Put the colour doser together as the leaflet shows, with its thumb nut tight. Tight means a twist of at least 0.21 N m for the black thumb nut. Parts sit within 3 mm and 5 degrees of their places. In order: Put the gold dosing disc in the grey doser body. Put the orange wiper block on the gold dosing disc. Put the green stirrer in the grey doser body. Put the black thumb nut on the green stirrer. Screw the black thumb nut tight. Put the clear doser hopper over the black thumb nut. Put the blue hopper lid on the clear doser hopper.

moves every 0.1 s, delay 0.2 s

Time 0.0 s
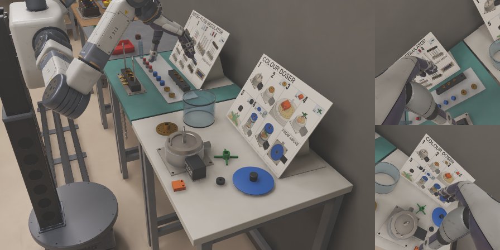C533 R486604506500600500592500538096t515488623i521606624m504606625r487607622l472604602e419613457 L457606610500600500408500462096t515512623i521394624m504394625r487393622l472396602e404568678

hold
B500495497
B500484489
B500468479
B501454470
B502445464
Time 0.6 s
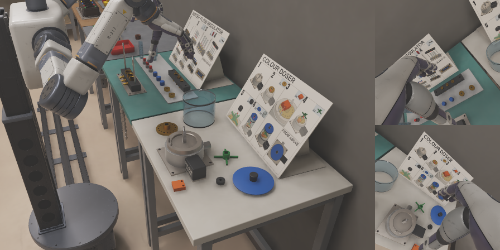C533 R485603501500600499593500536096t515488623i521606624m504606625r487607622l472604602e419613454 L459606606500600499407500464096t515512623i521394624m504394625r487393622l472396602e406568675

B503442461
B504445463
B505453469
B505466477
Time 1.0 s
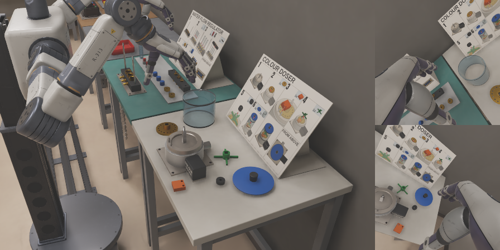C533 R486605458500600500597500525096t515488623i521606624m504606625r487607622l472604602e413613421 L472606566500600501403500475096t515512623i521394624m504394625r487393622l472396602e429568641

B503482487
hold
hold
hold
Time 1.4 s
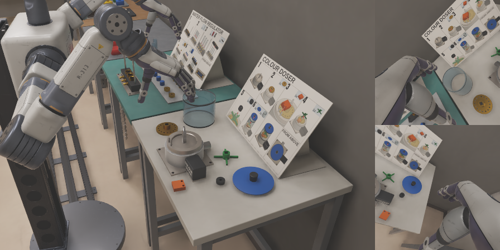C533 R485605443500600501598500521096t515488623i521606624m504606625r487607622l472604602e411613409 L477606551500600501402500479096t515512623i521394624m504394625r487393622l472396602e436568629

hold
hold
hold
hold
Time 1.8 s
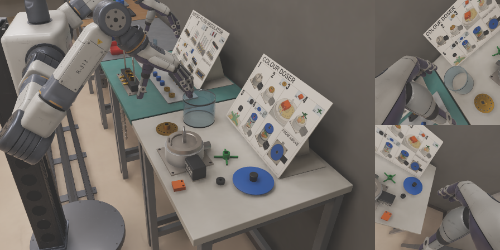C533 R485604445500600500598500521096t515488623i521606624m504606625r487607622l472604602e411613410 L476606553500600500402500479096t515512623i521394624m504394625r487393622l472396602e436568630

hold
hold
hold
hold
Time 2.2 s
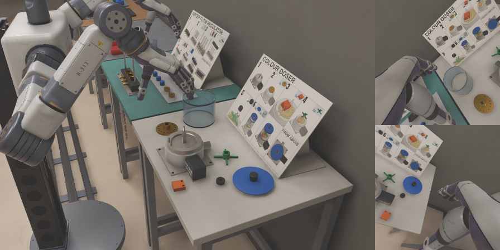C533 R485604445500600500598500521096t515488623i521606624m504606625r487607622l472604602e411613410 L476606553500600500402500479096t515512623i521394624m504394625r487393622l472396602e436568629

hold
Ri501500500r500492501l500499501
Ri502500500m501500500r500462496l502480507
Rm502500500r502437471l505448498
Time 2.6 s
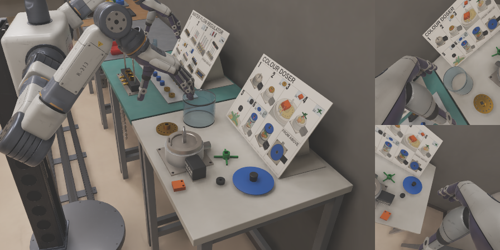C533 R485604445500600500598500521096t515488623i521606624m504606625r488605622l472604602e411613410 L476606553500600500402500479096t515512623i521394624m504394625r487393622l472396602e436568629

Ri502500500m502500500r502447450l507438471
Rr502475452l505459452
Rr501496473l502488462
Rl500500485
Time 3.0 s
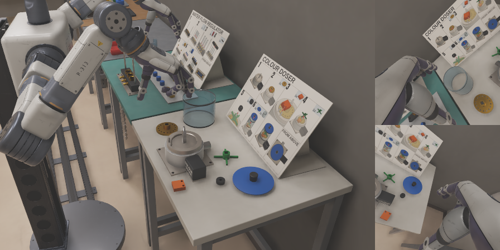C533 R485604445500600500598500521096t515488623i524605624m506606625r489541583l478542588e411613410 L476606553500600500402500479096t515512623i521394624m504394625r487393622l472396602e436568629

Rl501500498
Rr500500499l501500498
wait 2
Rl500500499
Re503503501 Le500500500
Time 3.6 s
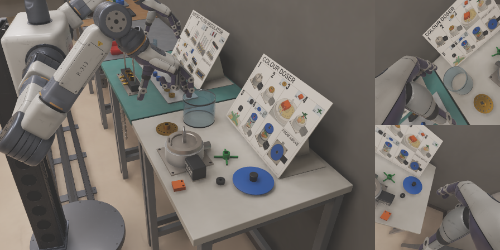C533 R485604445500600500598500521096t515488623i524605624m506606625r490540566l479539561e411613410 L476606553500600500402500479096t515512623i521394624m504394625r487393622l472396602e436568629

hold
hold
Re504503501 Le500500500
hold
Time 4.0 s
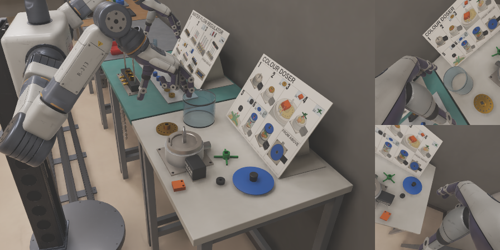C533 R485604445500600500598500521096t515488623i524605624m506606625r490540566l479539560e412614410 L476606553500600500402500479096t515512623i521394624m504394625r487393622l472396602e436568629

hold
Re503503501 Le500500500
hold
Re504505501
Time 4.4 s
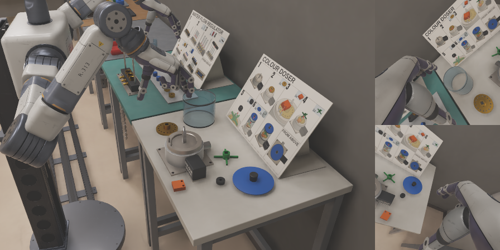C533 R485604445500600500598500521096t515488623i524605624m506606625r490540566l479539560e413615410 L476606553500600500402500479096t515512623i521394624m504394625r487393622l472396602e436568629

hold
Re507506502
hold
R500501501t500504501i500494501m500495500e506507502 L500500502
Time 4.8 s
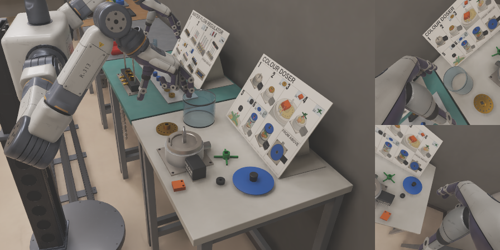C533 R485604445500600500598500521096t515488623i524605624m506606625r490540566l479539560e414616410 L476606553500600500402500479096t515512623i521394624m504394625r487393622l472396602e436568629

R499510509t500512501i500485501m500488500e507511503 L498501513500498500500
R498520520i500486501m500488500e505517503 L496500528500495500500
R497531532t500513500i500489500m500488500e505524504 L494500544500492500500
R497537539t500512500i500489500m500488500 L493499554500490500500
